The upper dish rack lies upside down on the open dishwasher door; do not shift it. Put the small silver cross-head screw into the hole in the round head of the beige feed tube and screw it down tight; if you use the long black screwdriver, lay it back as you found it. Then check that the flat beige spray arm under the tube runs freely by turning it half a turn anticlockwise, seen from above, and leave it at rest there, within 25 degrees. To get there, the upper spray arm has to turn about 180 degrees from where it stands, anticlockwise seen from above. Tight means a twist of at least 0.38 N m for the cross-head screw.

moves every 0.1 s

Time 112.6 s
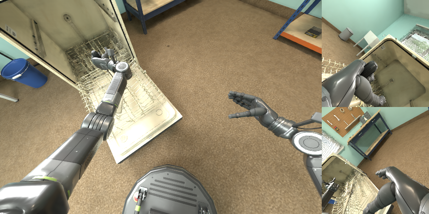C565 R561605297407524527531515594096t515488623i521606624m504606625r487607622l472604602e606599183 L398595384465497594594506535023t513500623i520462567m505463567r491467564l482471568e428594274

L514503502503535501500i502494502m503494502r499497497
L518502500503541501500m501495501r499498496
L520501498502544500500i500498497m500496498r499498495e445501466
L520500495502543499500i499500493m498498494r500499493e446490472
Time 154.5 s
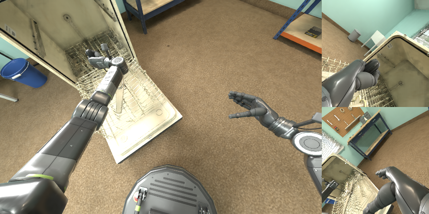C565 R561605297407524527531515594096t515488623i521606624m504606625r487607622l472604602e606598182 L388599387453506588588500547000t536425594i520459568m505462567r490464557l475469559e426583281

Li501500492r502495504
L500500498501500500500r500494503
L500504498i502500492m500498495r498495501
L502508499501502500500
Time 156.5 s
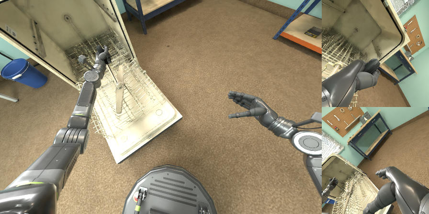C565 R561605297407524527531515594096t515488623i521606624m504606625r487607622l472604602e606599183 L417600389571508570570500429000t536424594i520459568m505462567r488464559l474469558e405596260

L506506492501509499500
L505506492501509499500i501499495m500497497r502497503
L509507489501517498500i501499494m501497496r502496504
L514507483500529498500i501500493r503496504
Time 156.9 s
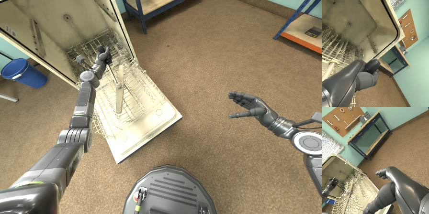C565 R561605297407524527531515594096t515488623i521606624m504606625r487607622l472604602e606599183 L420600386581508558558500419000t536424594i520459568m506462567r490464557l473468557e407597262

L515506479501533498500m500498495r502494503
L510506480501529498500m500498494r500494503
L507506482501524498500m499499493r498494503
L506506484500522498500
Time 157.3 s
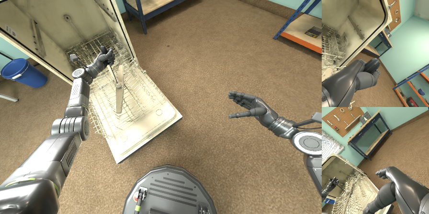C565 R561605297407524527531515594096t515488623i521606624m504606625r487607622l472604602e606599183 L426600378597508522522500402000t536424594i521459568m506462566r492463560l473468557e407587271

L503506487500515498500
Li500499494m500496498r498501494
L499506494i500500493m500496499r497501494
Li500500492r497500493
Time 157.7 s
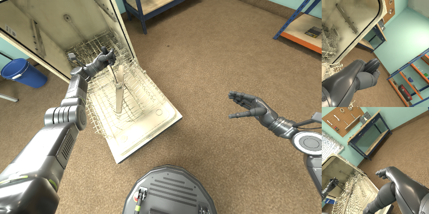C565 R561605297407524527531515594096t515488623i521606624m504606625r487607622l472604602e606599183 L427600375599507509509500400000t536424594i520459568m506462567r490463561l473468557e407580277

Lm499496498r497499492
L498504496r499499492
L498500497m499497496r501498493
L496497500500496499500
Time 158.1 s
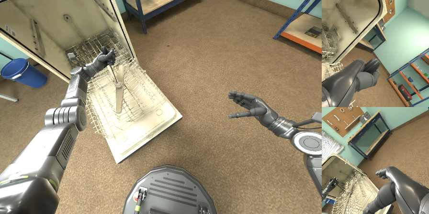C565 R561605297407524527531515594096t515488623i521606624m504606625r487607622l472604602e606598183 L427599375599507509509499400000t536424594i520459568m505461567r488465555l473468557e407581276

L494497506501487499500i501499494m501498495r503497505
L492497510501479499500i501500493r503496505
L491498512501475499500i501500492m502498494
L487498515501469500500r501494503
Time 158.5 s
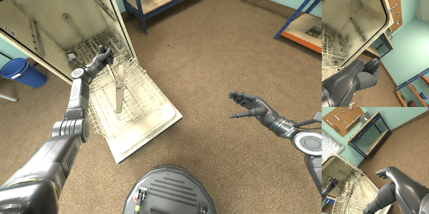C565 R561604296407524527531515594096t515488623i521606624m504606625r487607622l472604602e607598182 L424599380594506533533499406000t536424594i520459568m506462567r492464558l473468557e406592266

L485499515501466500500m500499493r499494503e501520477
L488498510501474500500r498494503e498511485
L492499505500484500500e498504493
L494500503500489500500i500499495m499496498r498501495e498501498
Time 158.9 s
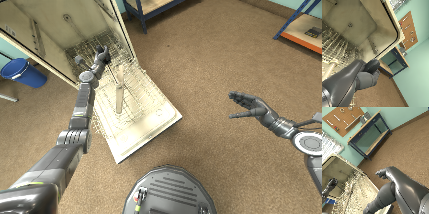C565 R561605297407524527531515594096t515488623i521606624m504606625r487607622l472604602e606598182 L418598386577506564564499423000t536424594i520459567m506463565r491461563l473468557e406597259

L495500503500491500500i500499494m499495500r497501494e495498499
L495500502500491500500i501500493m499495500r497501494e491495500
L497497503501492500500r497499493e502501501
L497498502501492500500m500497497r499499493e525514502
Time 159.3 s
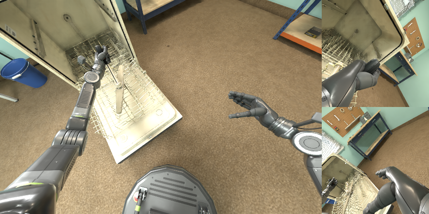C565 R561605297407524527531515594096t515488623i521606624m504606625r487607622l472604602e606598183 L416598388568506573573500432000t536424594i520459568m505461568r488464559l473468557e403597258

L496499502500492500500i502500492m501498495r501498493
L494501502499491500500
L491499503500486500500e555514509
L488499503500480500500e572510514
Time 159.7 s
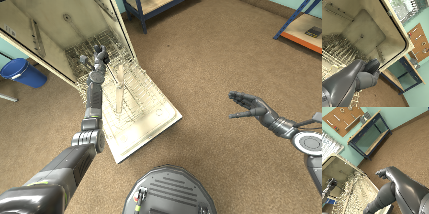C565 R561605297407524527531515594096t515488623i521606624m504606625r487607622l472604602e606598182 L413598390557505582582500443000t537424594i521459567m506461567r489465554l473468557e420603260

L486500503500477500500i500499495r502497505e577500519
L483499503500474500500i500499494m500498495r503497505
L479500502500468500500i500500492r503496505
L477501499499464500500i500500492m499499493r501495504
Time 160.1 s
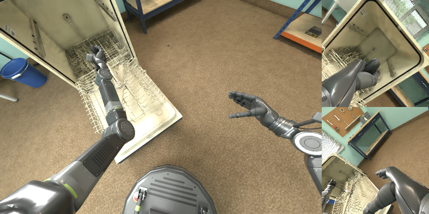C565 R561604297407524527531515594096t515488623i521606624m504606625r487607622l472604602e606598182 L403598391524504597597499476000t536424594i520459568m506461567r492464558l473468557e450599269

L478502496499462501500r499494503e546445537
L479500494499462501500i501500492r497495501e517453532
L479499491499462499500e493466526
L479499489499465499500e473476523
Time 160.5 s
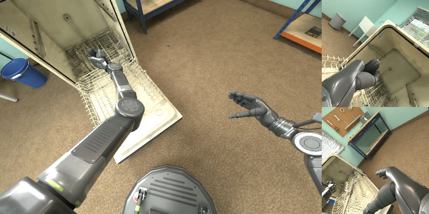C565 R561605297407524527531515594096t515488623i521606624m504606625r487607622l472604602e606598182 L393599389474504596596500526000t536424594i520460567m505462565r490461563l473468557e461582281

L485502490499475499500e469485516
L493504494i501498495m501496498r500502495e477495508
L502504501499506499500i501499495m502496499e499511494
L511502507499520499500i501499494m502495499r500502494e513524482
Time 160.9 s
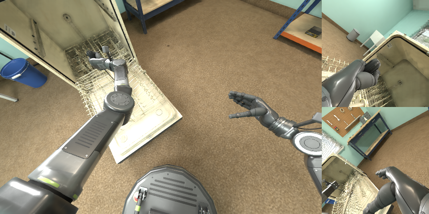C565 R561605297407524527531515594096t515488623i521606624m504606625r487607622l472604602e606598182 L389600387457505590590501543000t536424594i520460568m506462567r490462561l473468557e454580284

L518501509500529498500i502500492r499500493e513532475
L524500509500535498500m500497497r499499492e505533474
L528500507501539499500m499498495e498527478
L530499504501541499500e487525481
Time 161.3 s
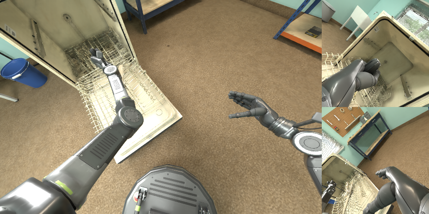C565 R561605297407524527531515594096t515488623i521606624m504606625r487607622l472604602e606598182 L399600392502506600600501498000t537424594i520460567m506461567r489464554l473468558e457592274

L528500500500540499500e471524483
L527499495500540499500e458523484
L528499491501541499500e451516488
L526498487500541498500e451505495
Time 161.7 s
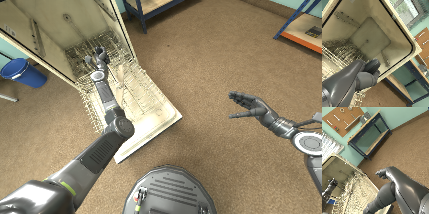C565 R561605297407524527531515594096t515488623i521606624m504606625r487607622l472604602e606598182 L413601390555507584584500445000t537424594i520460567m506462566r489464554l473468558e444600268

L524499484500541499500
L522499480500541499500
L519500478500539499500
L512499480500532498500
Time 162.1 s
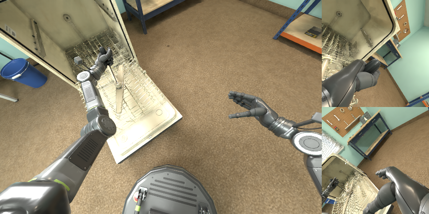C565 R561605297407524527531515594096t515488623i521606624m504606625r487607622l472604602e606598182 L423601382591508542542500409000t537424594i520460567m506462566r489464553l473468558e426596271

L507499484500525498500
L506499486500522499500
L505497487500518499500
L503494491
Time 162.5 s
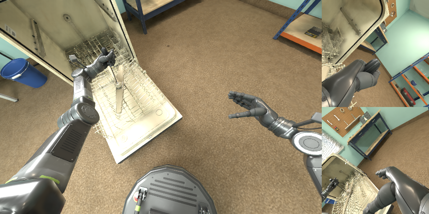C565 R561605297407524527531515594096t515488623i521606624m504606625r487607622l472604602e606598182 L427601375599507511511500401000t537424594i520460567m506462566r489464553l473468557e415582278

L500492498500499499500i500498495r501498505
L497493506500488499500i500499494r502498506
L494495512500479499500
L492498515500474499500i500500492m499498495r501496505
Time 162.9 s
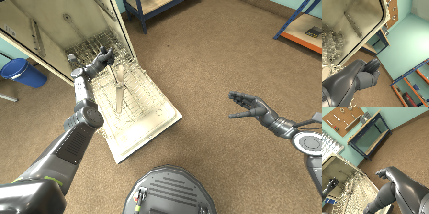C565 R561605297407524527531515594096t515488623i521606624m504606625r487607622l472604602e606598182 L425599378597507523524500403000t536424594i520459568m506462566r491464558l473468557e420590275

L488498517500468499500i501500492r500495503
L483498518500462499500r498494502
L479498516500459499500
L477497513500459500500e547510494
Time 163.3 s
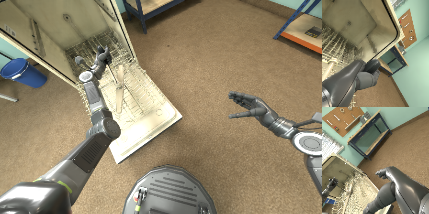C565 R561605297407524527531515594096t515488623i521606624m504606625r487607622l472604602e606598182 L418599387575506566566499425000t536424594i520460567m505462566r490461563l473468557e433601267

L475497510500459500500i501498495m501497497r499502495e552499503
L474497508500458499500i501499494e554486512
L473497505500458499500r499501494e551475519
L474498501500459500500i502500492m501497497r499500493e542468523
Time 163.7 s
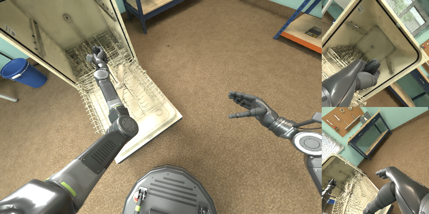C565 R561605297407524527531515594096t515488623i521606624m504606625r487607622l472604602e606598182 L405599391528505596596499472000t536424594i520460568m506462566r489463560l473468557e453597270

L475499496500459500500r500499493e526469522
L475500492499459499500r501498493e505476520
L477499489499461499500e486481519
L478500487499463499500i500498495m499497496r501497505e471479523
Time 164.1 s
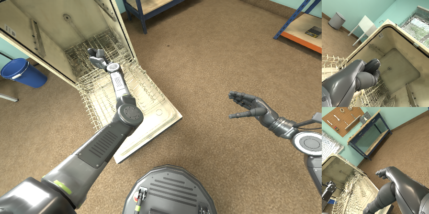C565 R561605297407524527531515594096t515488623i521606624m504606625r487607622l472604602e606598182 L393599389474505597597500526000t537424594i520460567m506462566r490464554l473468557e457588278

L485502489500474499500i500499494m498497496r500498505e472480519
L493505494m497497496r500497505e482488511
L505504502499507499500i501500493r499496504e500508494
L514501508499522498500i501500492r499495503e511523481
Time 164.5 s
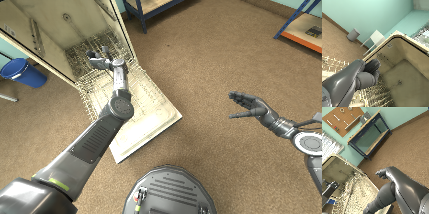C565 R561605296407524527531515594096t515488623i521606624m504606625r487607622l472604602e606598182 L389600387457505590590500543000t536424594i520460568m504462566r490463560l473468558e451585281

L520500510500531498500i502500492m500498495r499495502e515527476
L524500509500536499500e513522480
L526500506500538500500
L527499502501539500500e506505494
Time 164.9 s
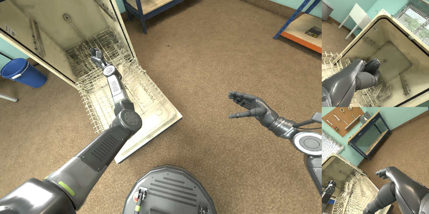C565 R561605297407524527531515594096t515488623i521606624m504606625r487607622l472604602e606598182 L400600392504507600600500496000t537424594i520460567m504462566r490461563l473468558e456593273

L526499499501538499500e485513491
L525500495500539499500e458523484
L525501491500540499500e446520485
L525501487500542500500e446508493
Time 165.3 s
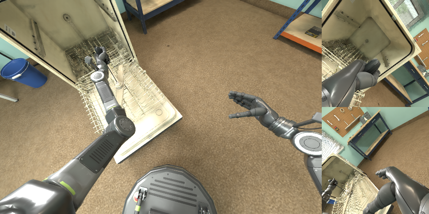C565 R561605297407524527531515594096t515488623i521606624m504606625r487607622l472604602e606598182 L413601390555506583584500445000t537424594i520460567m504462566r490461563l473468558e445600269

L523501485500541500500
L521501481500541500500
L517500479500539499500
L511500480500532499500
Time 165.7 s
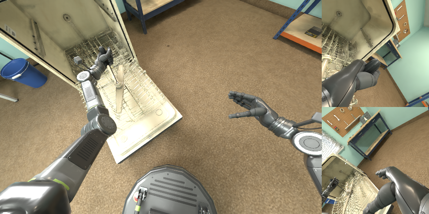C565 R561605297407524527531515594096t515488623i521606624m504606625r487607622l472604602e606598183 L423601382591507542542500409000t537424594i520460567m504462566r490461563l473468557e426595272

L507500483500525499500
L506500485500522500500
L505500486500518499500
L502499490500510499500
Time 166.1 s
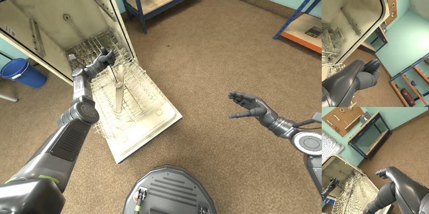C565 R561605297407524527531515594096t515488623i521606624m504606625r487607622l472604602e606598182 L426601376599507512512499401000t537424594i520460567m504462566r490461563l473468557e415582279

hold
hold
L500500498
hold
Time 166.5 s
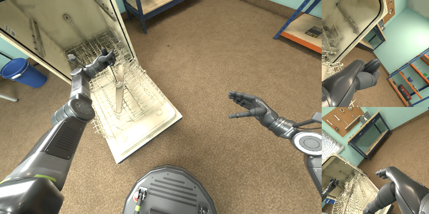C565 R561605297407524527531515594096t515488623i521606624m504606625r487607622l472604602e606598182 L426601375599507508509500400000t537424594i520460567m504462566r490461563l473468557e413580280

hold
L500494498
L500489498
L500486499
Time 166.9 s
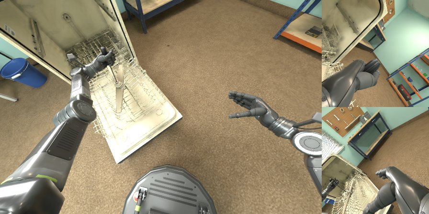C565 R561605296407524527531515594096t515488623i521606624m504606625r487607622l472604602e606598182 L426599374599506508509499400000t537424594i520460567m504462566r490461563l473468557e414581278

L500488500500498499500
L499493504500491500500
L497496509500483500500
L495498511500478500500
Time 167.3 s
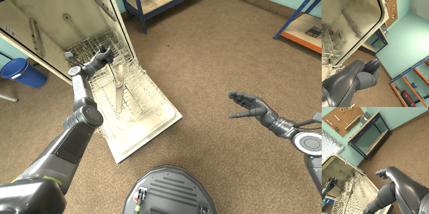C565 R561605296407524527531515594096t515488623i521606624m504606625r487607622l472604602e606598182 L426597377598506520520499402000t537424594i520460567m504463566r490461563l473468557e419589275

L493498511501477500500
L492499511501477500500
L490499511500477500500
L490499510500478500500
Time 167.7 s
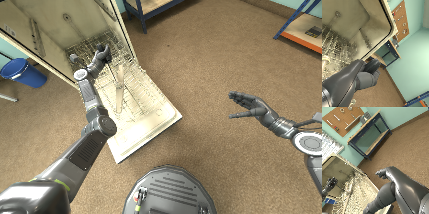C565 R561605297407524527531515594096t515488623i521606624m504606625r487607622l472604602e606598182 L422597383586506550550499414000t537424594i520460567m504463566r490461563l473468557e429598269

L489499509500478500500
L488499509500477500500
L487498508501477500500e528502499
L487498507501477500500
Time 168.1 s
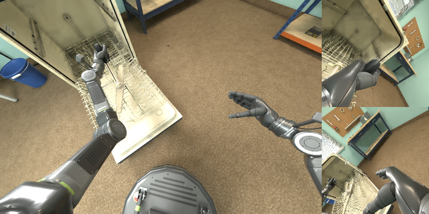C565 R561605297407524527531515594096t515488623i521606624m504606625r487607622l472604602e606598182 L416597388566506575575500434000t537424594i520460567m504463566r490461563l473468557e439601267

L488498505500479500500i500498495m502496498r500502495
L492497499503484500500i500499495m503496499
L496496492506491501500i500499494r501501494
L499496488507496501500i501500492m502496498r501499493
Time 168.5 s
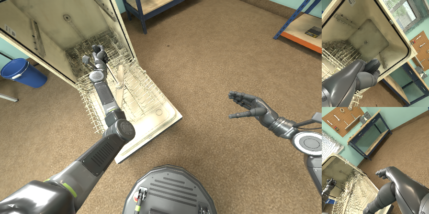C565 R561605297407524527531515594096t515488623i521606624m504606625r487607622l472604602e606598182 L411596388548502588588502452000t536424594i520460568m507462567r490463560l473468557e447602266

L501495488507499501500r501499492e487514483
L502496488507500501500i502500492m499497496e480514481
L502498489506501501500e478513482
L502498492i501498496m498498497r499497504e485507489
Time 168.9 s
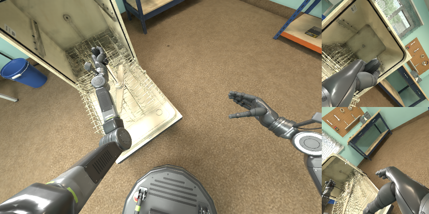C565 R561605297407524527531515594096t515488623i521606624m504606625r487607622l472604602e606598182 L412595384547495588588508453000t537424594i520460567m506461567r491464554l473468557e441608259

Li500499495m498498495r498497504
Li500499494m497498495r497496504
Li501500493m498499494r498495503
Li502500492m499499493r499494503
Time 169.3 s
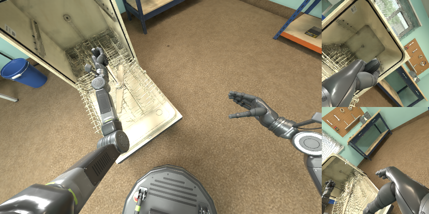C565 R561605297407524527531515594096t515488623i521606624m504606625r487607622l472604602e606598182 L412595383548494588588508453000t537424594i520460568m504462566r489463559l473468557e439608258

Lm501499493r500494502
L498499500
L498500500
L499500499
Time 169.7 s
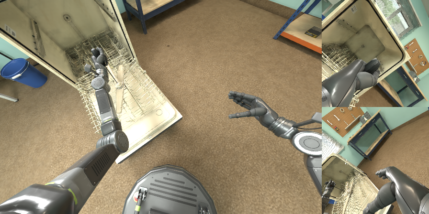C565 R561605297407524527531515594096t515488623i521606624m504606625r487607622l472604602e606598182 L412595383548494588588508453000t537424594i520460567m505463565r489461563l473468557e438608258

L500500498
L500500499
L499501499
L499501499
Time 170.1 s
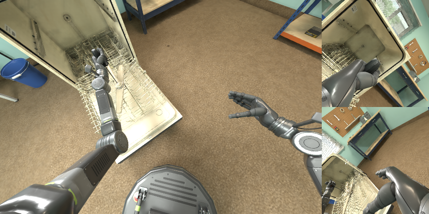C565 R561605297407524527531515594096t515488623i521606624m504606625r487607622l472604602e606598182 L412596383548494588588508453000t537424594i520460567m505463565r489460563l473468557e438608257

L499501499
hold
L500501499
hold
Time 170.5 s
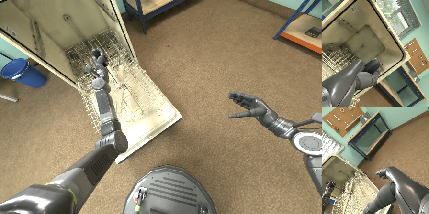C565 R561605297407524527531515594096t515488623i521606624m504606625r487607622l472604602e606598183 L412596383548494588588508453000t537424594i520460567m505463565r489460563l473468557e438608258

hold
L501498498
L501496498
L501495498
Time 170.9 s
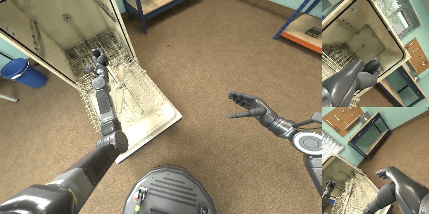C565 R561605297407524527531515594096t515488623i521606624m504606625r487607622l472604602e606598183 L412596383548495588588508453000t537424594i520460567m505463565r489460563l473468557e438608258

hold
hold
hold
hold
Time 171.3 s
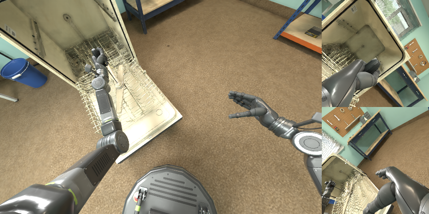C565 R561605297407524527531515594096t515488623i521606624m504606625r487607622l472604602e606598182 L412595383548494588588508453000t537424594i520460567m505463565r489460563l473468557e439608257

L500499499
L500500500
hold
L500500500
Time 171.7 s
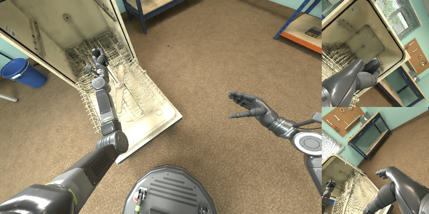C565 R561605297407524527531515594096t515488623i521606624m504606625r487607622l472604602e606598182 L412596383548494588588508453000t537424594i520460567m505463565r489460563l473468557e438608257

L500500500
L500501500
hold
L500500499
hold
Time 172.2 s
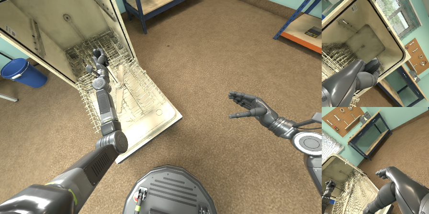C565 R561605297407524527531515594096t515488623i521606624m504606625r487607622l472604602e606598182 L412596383548494588588508453000t537424594i520460567m505463565r489460563l473468557e438608257

hold
L500502499
L500504498500501500500
L504505496500511500500
